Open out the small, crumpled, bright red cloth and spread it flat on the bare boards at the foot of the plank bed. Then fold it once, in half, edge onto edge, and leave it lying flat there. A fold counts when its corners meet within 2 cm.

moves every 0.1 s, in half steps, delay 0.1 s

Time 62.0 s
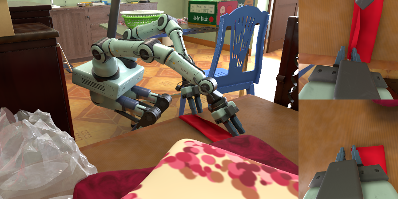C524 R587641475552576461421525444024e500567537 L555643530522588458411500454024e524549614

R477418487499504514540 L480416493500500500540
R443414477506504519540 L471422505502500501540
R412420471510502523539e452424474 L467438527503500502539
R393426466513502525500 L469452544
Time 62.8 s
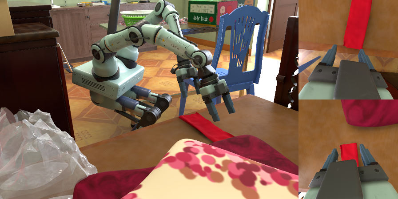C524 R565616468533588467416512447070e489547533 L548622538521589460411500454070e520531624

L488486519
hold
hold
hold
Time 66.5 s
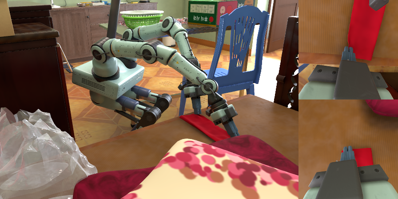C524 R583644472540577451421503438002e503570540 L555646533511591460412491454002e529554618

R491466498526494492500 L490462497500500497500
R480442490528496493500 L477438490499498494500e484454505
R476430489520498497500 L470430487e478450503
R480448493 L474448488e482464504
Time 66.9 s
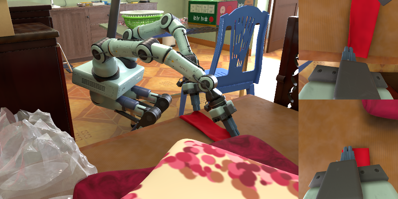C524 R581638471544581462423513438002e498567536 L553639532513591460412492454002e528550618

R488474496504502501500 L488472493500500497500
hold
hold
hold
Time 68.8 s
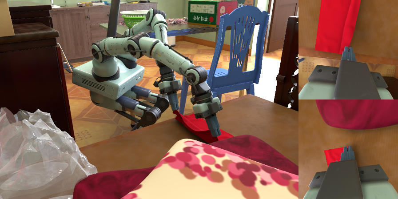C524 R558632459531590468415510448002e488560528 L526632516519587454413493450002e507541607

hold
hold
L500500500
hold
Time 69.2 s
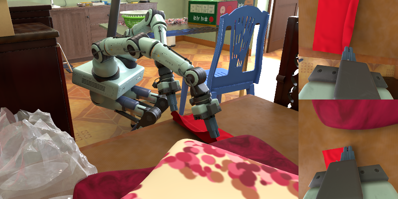C524 R558633458530590467415510448002e488560528 L525633516519587454413493451002e507542606

hold
R524496515497500500500 L522498514504500501500
R547492531493500500500 L545496529506500502500
R569492545491498498500 L564496541509500504500
R572496544491498496500 L567500544508500506500
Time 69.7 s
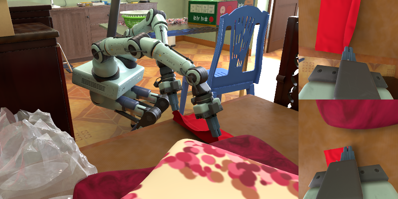C524 R561632460530589466416509447002e490560529 L528632518519588456413494451002e509542608

R569508542493496490500 L566508542506500505500
R565518539494496488500 L563518540505500504500
R558526536495494486500 L558526536506500502500
R551532531495494486500 L550532530
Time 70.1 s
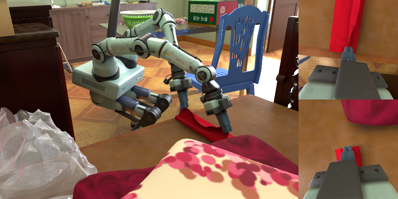C524 R573633468535586463417510445002e496562534 L540633525516590459413493451002e518543613

R539534525497496488500 L541536526504500501500
R533536520498496489500 L534538521
R528536516497496490500 L527538518502500501500
R522536514497496490500 L522538514502500501500
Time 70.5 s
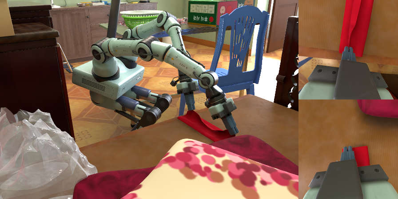C524 R581638472542582462419514443002e498566536 L547639530516591461413494450002e523547615

R514526511 L514528508
R506514505
hold
hold
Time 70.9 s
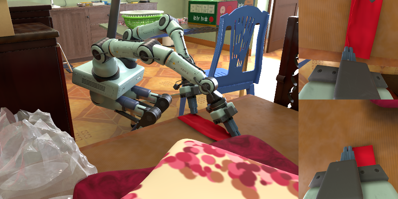C524 R584643474546580461421517441002e499569537 L550644531515591462413494450002e525550615

hold
hold
R500500500500500500532 L500500500500500500528
hold
hold
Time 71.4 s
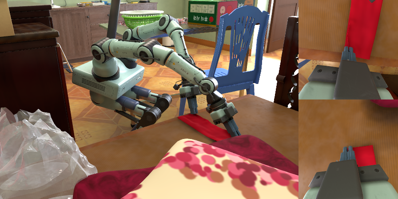C524 R584643474546580461421517441019e500569537 L550644531515591462413494450016e525550615

hold
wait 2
R500474500 L500472500
R498446499500500500536 L499446502500500500540
R492414497502500501500 L498420503
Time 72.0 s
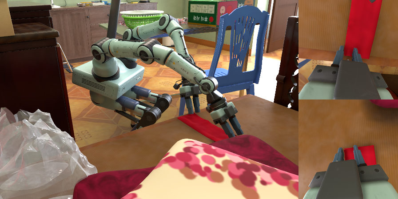C524 R584641474546580461421517441034e499569537 L551642531515591462413494450030e525550615

R482404494502502504500 L495414506
R461400488507502508500 L491418516501502498500
R439404481509504512500 L487424523501502496500
R415414473512506517500 L483438532500504493500
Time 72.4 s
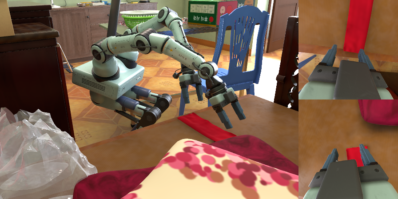C524 R580625473543582463420516442070e496557536 L550628533515591462413494451070e524541619

R400428470513506520500 L479450537500504493500
R391442468515506524500 L477468543500504493500
R391454468515506524500 L477478543500504493500
R423470476510506517500 L484490531
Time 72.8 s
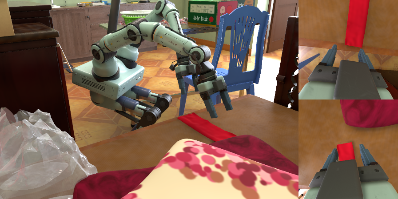C524 R563613468532589468417511446070e488546534 L546620540519590461412498453070e521531625

R460486487506504509500
hold
R498500499
hold
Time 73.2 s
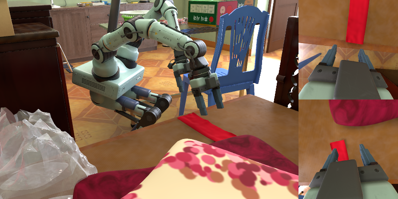C524 R555610466526592471415508448070e485543532 L545619543520590461411500454070e520527628

hold
hold
hold
hold
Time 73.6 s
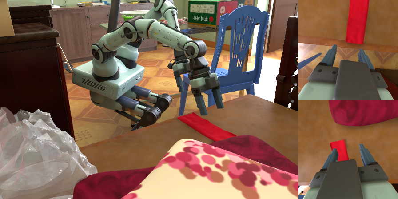C524 R555610466526592471415508448070e485543532 L545619542520590461411500454070e520527628

hold
hold
hold
hold
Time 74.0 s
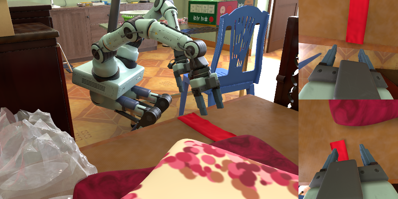C524 R555610466526592471415508448070e485543532 L545619542520590461411500454070e520527628

done
